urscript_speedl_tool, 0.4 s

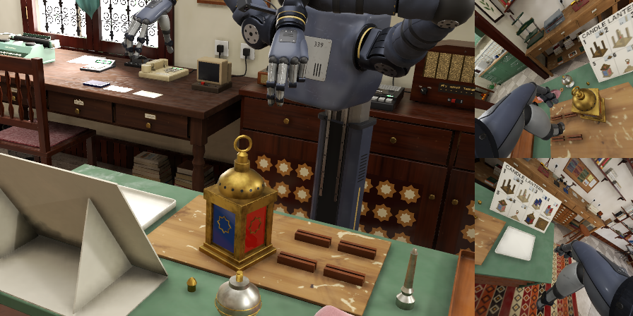R -209 278 1436, 0 100 0, -69 0 -72, 96, tips 15 -12 123, 21 106 124, 4 106 125, -13 107 122, -28 104 102. L 93 291 1085, 0 100 -1, 13 1 99, 41, tips 15 -19 125, 24 -75 126, 6 -74 125, -10 -40 66, -21 -39 59. Base. Camera 1433, 2 37 93, 100 -4 0

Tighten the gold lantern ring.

halt
